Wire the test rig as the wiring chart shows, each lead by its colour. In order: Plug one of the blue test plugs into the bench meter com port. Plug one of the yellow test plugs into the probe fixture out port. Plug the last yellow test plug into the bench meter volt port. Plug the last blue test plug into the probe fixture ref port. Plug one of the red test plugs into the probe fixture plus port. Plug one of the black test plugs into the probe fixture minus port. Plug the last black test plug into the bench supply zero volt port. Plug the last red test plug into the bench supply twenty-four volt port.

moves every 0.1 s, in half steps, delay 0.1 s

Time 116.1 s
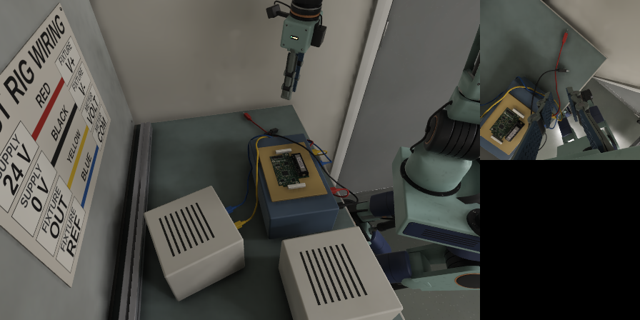C545 R528601418492599507552498586030e619528392

R494498505501542506500
R492502501501544506500
R489506502501546506500
R491510506500548503500
R489514505500548503500e479502478
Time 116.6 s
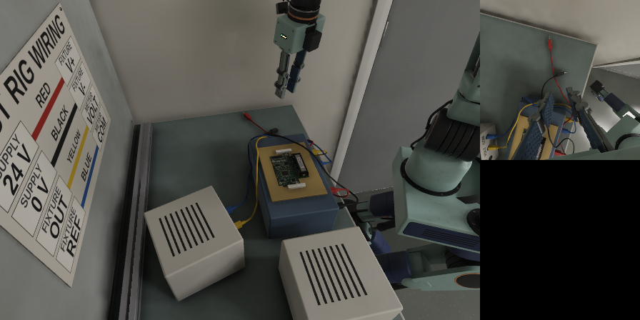C545 R526602419492599512583501556030e616528386

R489518505499548504500e483502493
R492522511496554505500e481502499
R490526510496548502500e477502498
R490528507496546502500e477504498
R490528507496546502500e477504501
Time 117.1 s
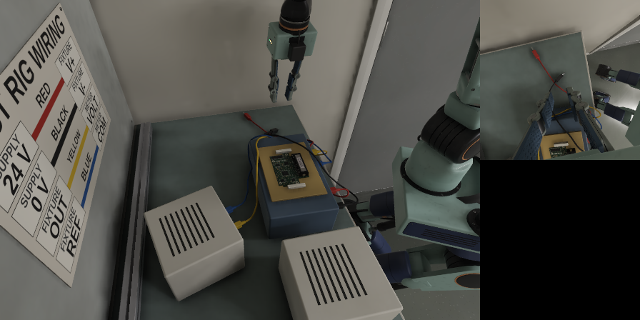C545 R524608421494599513598503518030e612528385

R493528510496546502500e478504506
R493530513496544502500e479504509
R495532511494542501500e480504510
R494530508493540503500e481504513
R494528508493540503500e484504516
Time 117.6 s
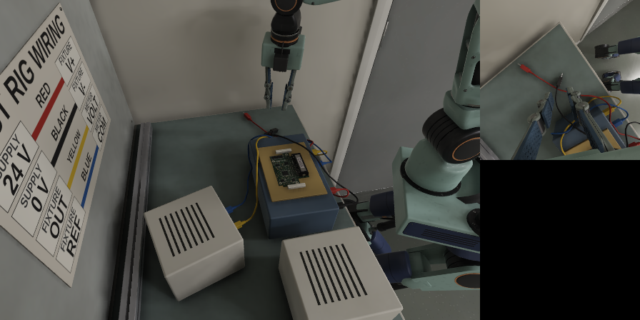C545 R522617423498600509596505472030e604530387

R497526508493536500500e483506517
R496526509493534500500e486506517
R497524508494532501500e488504516
R498520506494528501500e493504517
R498516506494524501500e494504515
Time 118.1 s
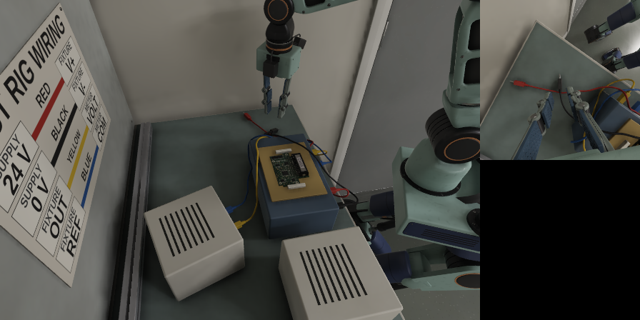C545 R521624425500600504582502443030e600531392

R498514506494522501500e495502514
R499512504496520499500e496502512
R500510503497516500500e497502510
R499508502497510500500
R499504502497506500500
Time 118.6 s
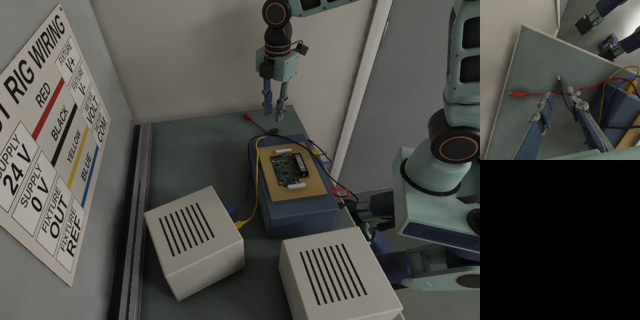C545 R520627427500600500571500430030e599532395

hold
hold
hold
R503508500500500500496
R503520500
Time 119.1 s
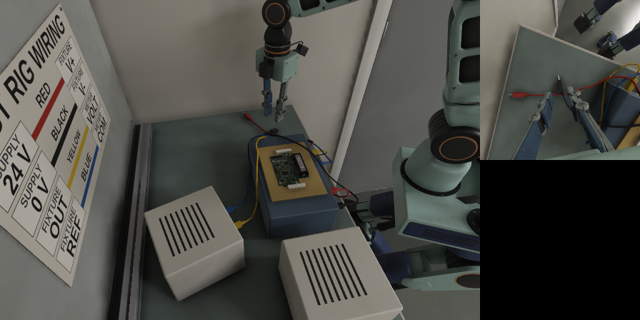C545 R520628427500600499570500429030e598532395

R503534500
R500542500
R500544500
R500536500
R501526498
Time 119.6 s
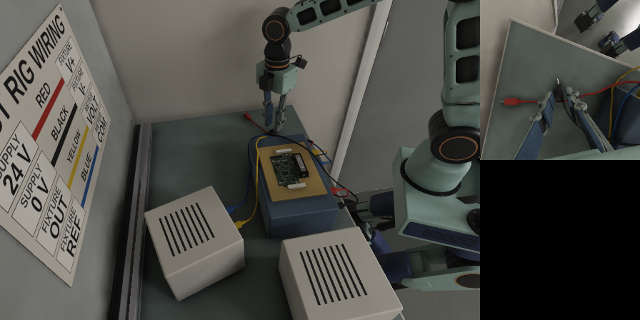C545 R521638427500600499571500429026e595533396

R500518500
R500510500
R500504500500500500474
hold
hold
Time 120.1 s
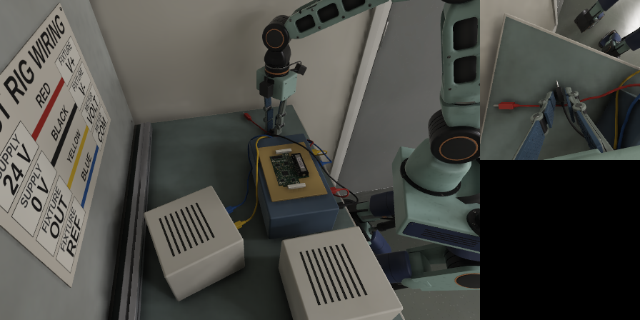C545 R521641427500600499571500429012e594534397

hold
hold
hold
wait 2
Re494500484
Re492500474
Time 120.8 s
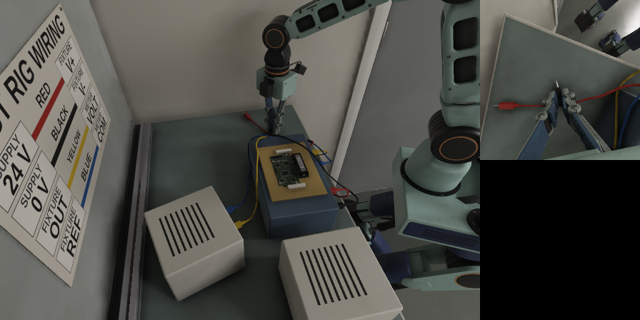C545 R521641427500600499571500429011e594534397

Re490500476
Re490502476
Re490502476
Re490502476
Re489502475
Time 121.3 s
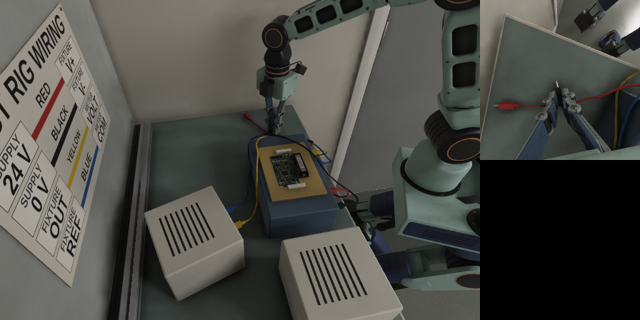C545 R521640426500600499571500429011e592534390

Re487504473
R500496500
R501486498502498501500
R507472497503494500500
R520458490501482498500
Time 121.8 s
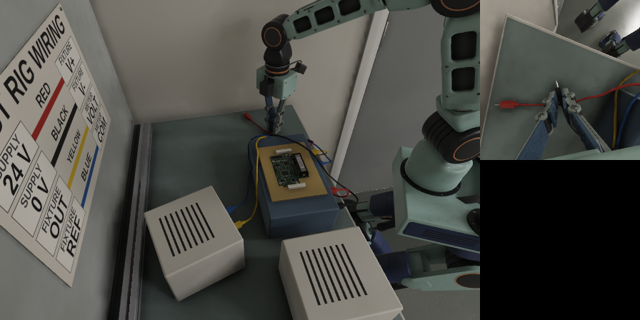C545 R521638426499600500571500430011e592534385

R531448481502470497500
R545442468505462496500
R554442460505458496500
R556446454504454495500
R555454448504452495500
